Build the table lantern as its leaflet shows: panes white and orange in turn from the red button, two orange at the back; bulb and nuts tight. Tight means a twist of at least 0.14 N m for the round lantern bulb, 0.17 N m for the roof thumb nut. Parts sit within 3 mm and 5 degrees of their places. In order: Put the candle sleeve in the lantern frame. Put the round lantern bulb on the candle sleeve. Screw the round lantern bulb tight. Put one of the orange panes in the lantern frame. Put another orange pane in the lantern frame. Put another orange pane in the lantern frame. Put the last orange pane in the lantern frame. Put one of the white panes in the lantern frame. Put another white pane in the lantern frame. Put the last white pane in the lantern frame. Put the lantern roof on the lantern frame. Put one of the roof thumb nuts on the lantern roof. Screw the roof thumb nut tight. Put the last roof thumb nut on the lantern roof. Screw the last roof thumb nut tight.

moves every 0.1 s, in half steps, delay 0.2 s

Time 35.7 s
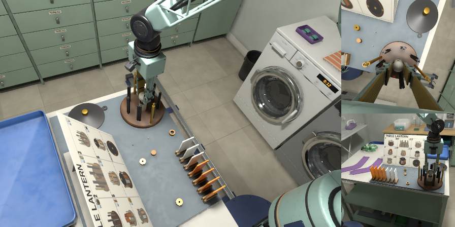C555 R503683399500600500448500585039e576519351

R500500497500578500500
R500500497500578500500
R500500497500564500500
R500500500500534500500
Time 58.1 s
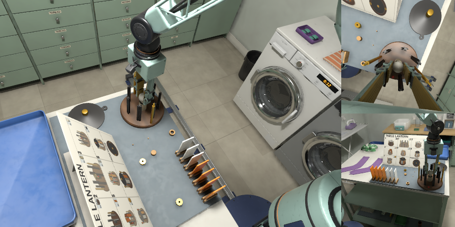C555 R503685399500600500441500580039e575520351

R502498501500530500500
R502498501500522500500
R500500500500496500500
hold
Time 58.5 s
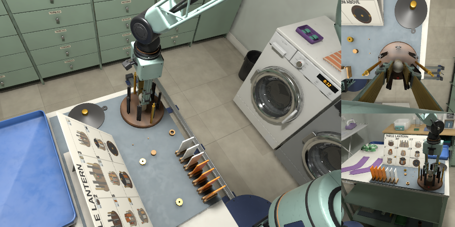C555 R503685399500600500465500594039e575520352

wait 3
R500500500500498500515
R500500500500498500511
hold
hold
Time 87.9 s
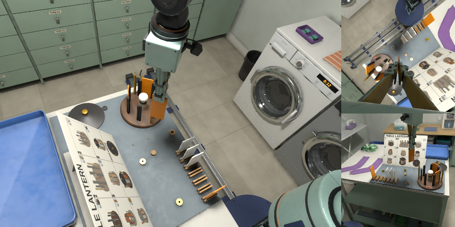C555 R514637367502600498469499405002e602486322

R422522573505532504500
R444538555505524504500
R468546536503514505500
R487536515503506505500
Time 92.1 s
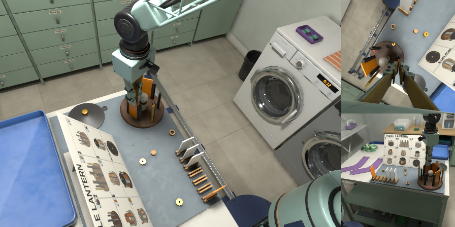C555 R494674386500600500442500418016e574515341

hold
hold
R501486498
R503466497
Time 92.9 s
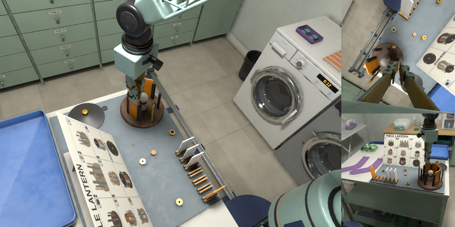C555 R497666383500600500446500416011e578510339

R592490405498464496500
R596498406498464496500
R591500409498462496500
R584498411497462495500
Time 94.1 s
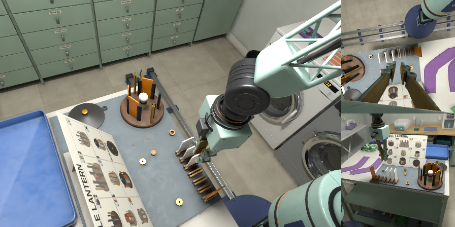C555 R555660323498600502525502403018e614476304

R562534434495472496500
R541542456495482496500
R521538478494492495500
R506526492495496496500
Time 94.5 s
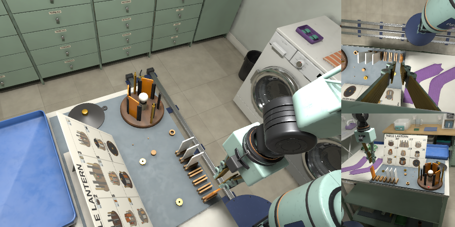C555 R570665306498600502546503411018e620472295

R500514500
hold
R500500500
hold
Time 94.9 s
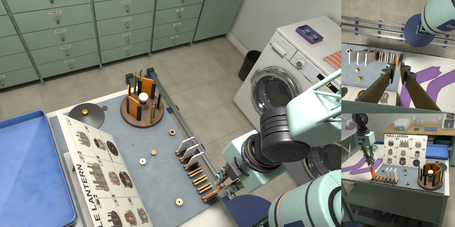C555 R572670304500600500549500413018e614475295

hold
hold
R500512500500502500500
R499524502
R497534500
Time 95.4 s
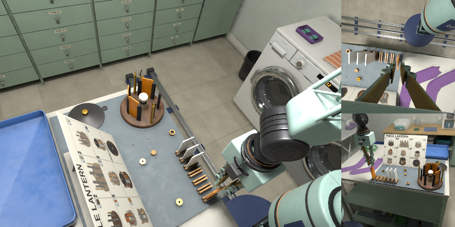C555 R572670304500600500549500413018e614475296

R498532499
R498524499
R500514500
R502506501
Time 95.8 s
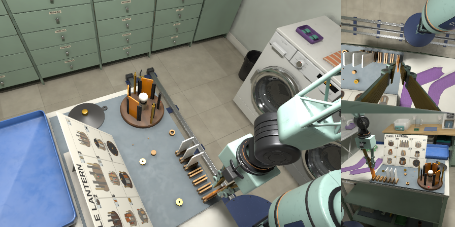C555 R572676304500600500548500412018e606479297

hold
R500500500
R500500500500500500482
hold
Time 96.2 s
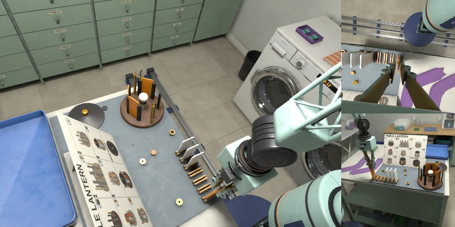C555 R572678304500600500548500412018e604480298

hold
hold
hold
hold
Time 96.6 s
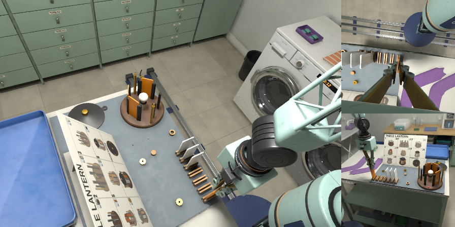C555 R572678304500600500548500412003e604480298

hold
hold
R501478498
R501450498
R499418504
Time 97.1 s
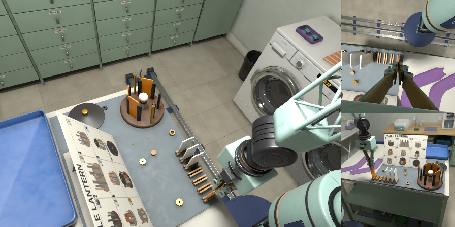C555 R572678304500600500548500412002e604480298

R493400512500498500500
R482392532500492497500
R467398559500486497500
R451424587500482497500
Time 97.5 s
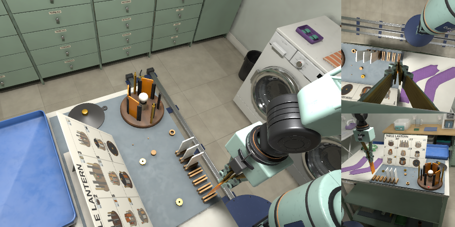C555 R571659306499600500549500413002e623471294

R440452607501478498500
R431476614503476500500
R429486618506476499500
R429492618507476501500
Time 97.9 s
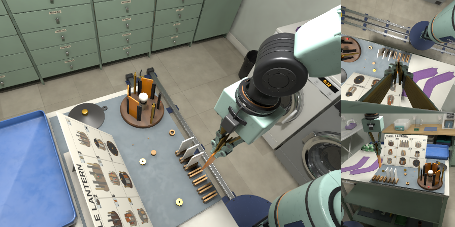C555 R560644325500600497562498422002e633468299

R427494616506476502500
R427492616506476502500
R427488616506476502500
R429488618505476504500
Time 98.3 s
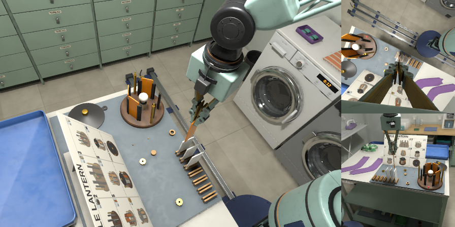C555 R544641351502600497575497434002e621474312

R433488619505476504500
R436496618505476504500
R435506613505476504500
R445524592505480504500
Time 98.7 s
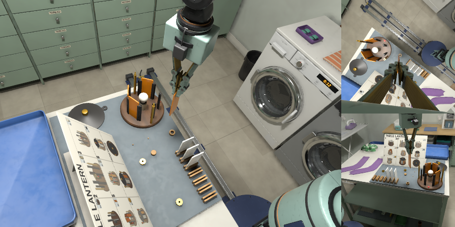C555 R529638376502600497586497450002e610482325

R459538562505488504500
R477536531506494505500
R491524511
R500512500
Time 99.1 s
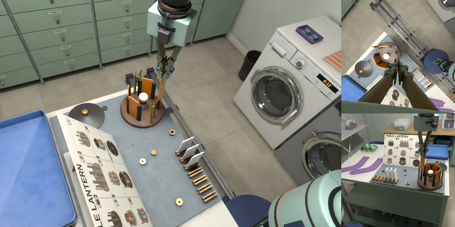C555 R519643393502600497592497461002e600493338

hold
hold
hold
hold
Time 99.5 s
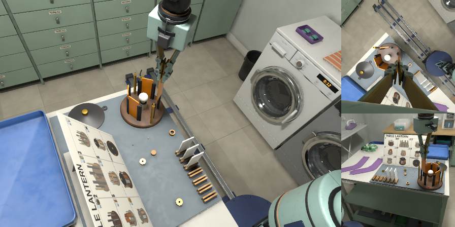C555 R519645393500600500592500461002e599493338

R497502500
R496502499500498500500
R494504498
R497506497
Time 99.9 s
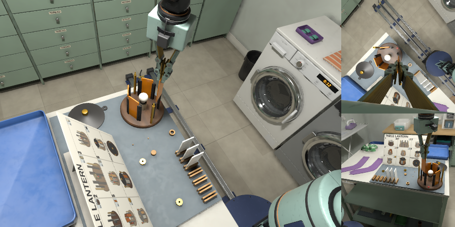C555 R518645393500600500592500461002e599494338

R498508499
R498508499
R498508499
R498508499
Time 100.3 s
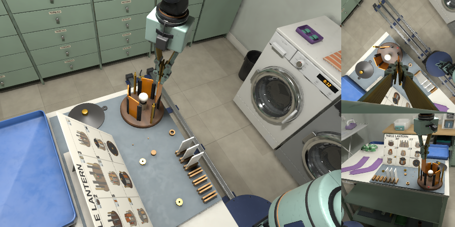C555 R518647393500600500592500462002e598494338

R500506500
R500504500
hold
R500500500
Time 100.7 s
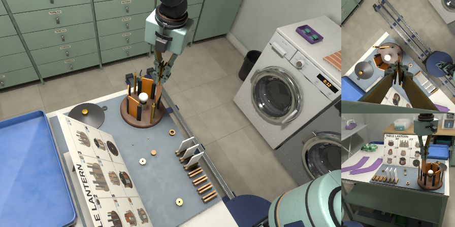C555 R517648393500600500592500462002e597495339

hold
R500506500
R500522500
R500544500
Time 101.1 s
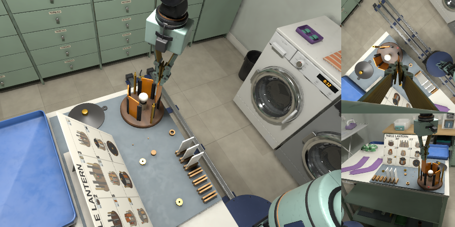C555 R518649393500600500592500462002e597495339

R500572500
R499590502
R499586502
R500566503
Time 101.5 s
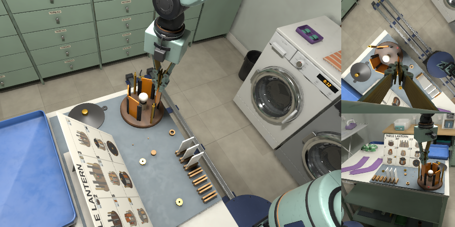C555 R518661393501600499592499462002e593499342

R500542503
R499522502
R497506500
hold
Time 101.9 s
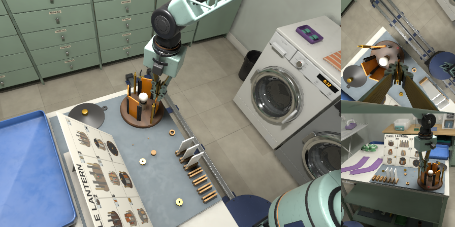C555 R517674393500600499592500462002e587506346

hold
R500500500
hold
hold
hold
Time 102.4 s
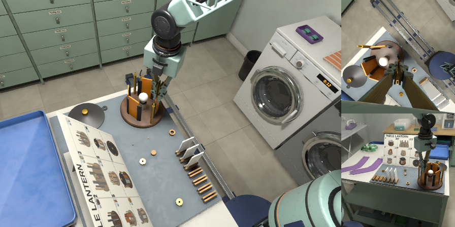C555 R517674393500600500592500462002e587506346

R500500500500500500514
R500500500500500500505
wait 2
R500496500
R497480500
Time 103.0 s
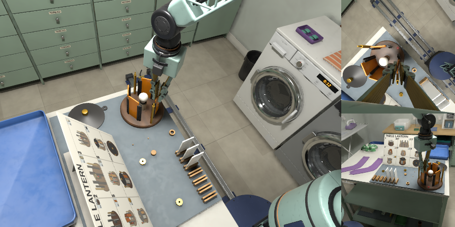C555 R517674393500600499592500462011e587506346

R501460493500502500500
R517446470500512500500
R539444444501524498507
R556458419501536498500
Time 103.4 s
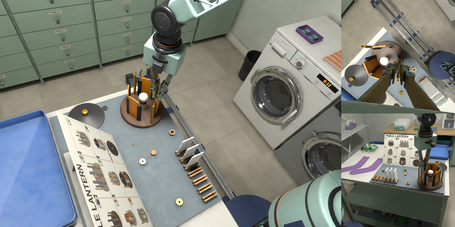C555 R517669393500600500592500461011e589504344

R567476403498544499500
R571492395497546497500
R572502394497544497500
R568516398497544497500
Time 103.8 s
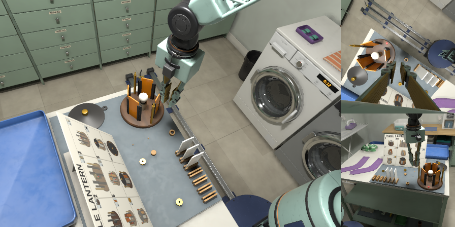C555 R528660376499600501579501439018e599491332

R561528410495540496500
R544540435495528496500
R525544461495516496500
R510534482495508496500
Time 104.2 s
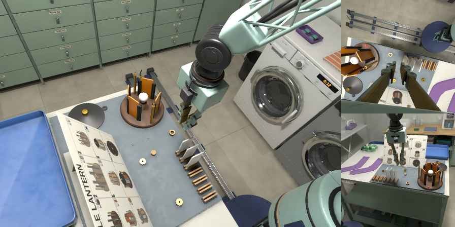C555 R543663354499600502555502417018e606483321

R502520494
hold
R500502500
hold
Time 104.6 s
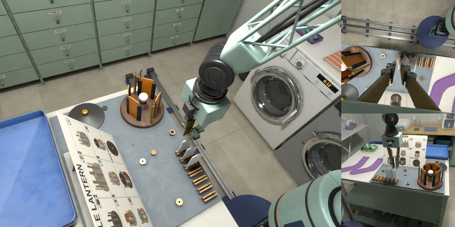C555 R546670349500600500548500412018e602485321

hold
R498512496
R498524493
R497532495
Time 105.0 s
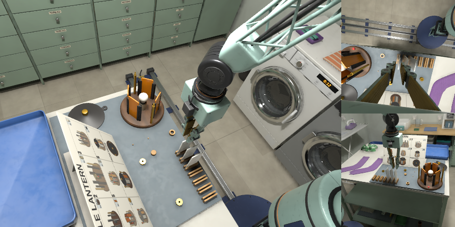C555 R546671349500600500549500413018e602486321

R498530496
R500524497
R498514499
R500504500
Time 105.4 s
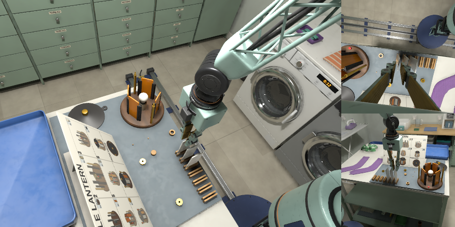C555 R546677348501600500548499413018e597489323

hold
hold
R501500498500500500482
hold
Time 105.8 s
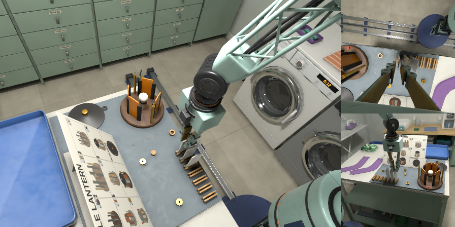C555 R546678348500600500549500413018e596490323

R500500500
hold
hold
hold
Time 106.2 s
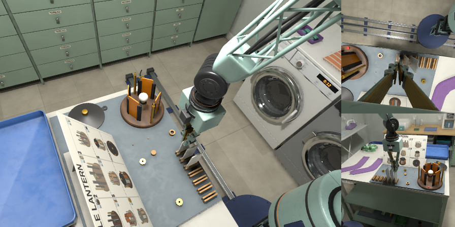C555 R546678348500600500549500413003e596490323

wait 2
R500478500
R498454499
R496422502
R489402507
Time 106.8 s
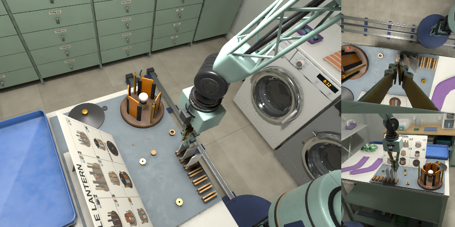C555 R546677348500600500549500413003e597489322

R482388522498498499500
R471392538498496499500
R454410558498494499500
R439426574501492498500
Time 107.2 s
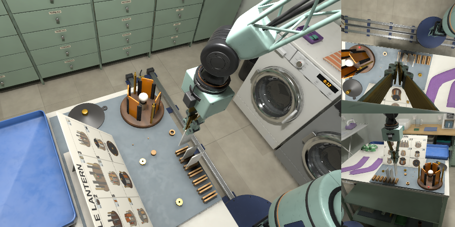C555 R544656350499600500549500413002e611480316

R424448585501492498500
R418466593502492501500
R413476596502492501500
R414474595503490503500
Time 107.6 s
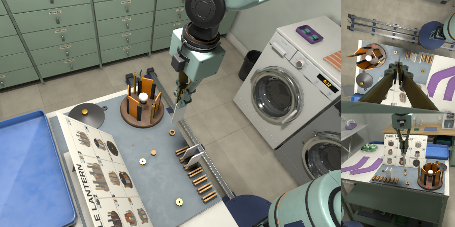C555 R531639364501600499554498416002e611481320

R416478599505490504500
R420486600505490504500
R420492597503490505500
R422500591505492504500
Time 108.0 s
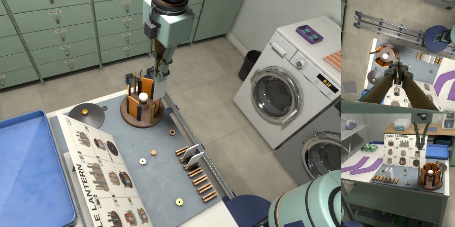C555 R513633385502600498560497420002e599491332

R430524585505492504500
R440550575505494504500
R465562549503496505500
R483558520503498505500
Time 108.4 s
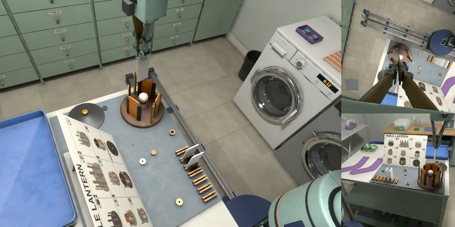C555 R497633405502600498565497424002e587505345

R495540503
R498522499
hold
R500502500
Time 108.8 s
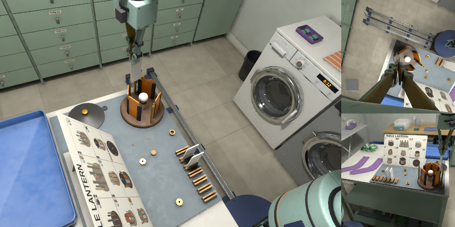C555 R492644411501600499566499425002e581513350

hold
hold
hold
hold
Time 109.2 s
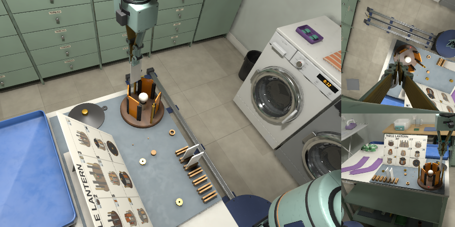C555 R492645411500600500566500425002e581513350

R495500496
R494502492
R495506493
R498508499
R499508502
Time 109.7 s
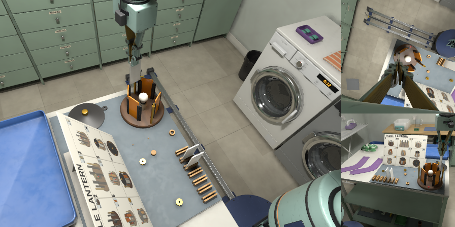C555 R491646410500600500566500425002e581513350

R497510500
R497510500
R498508499
hold
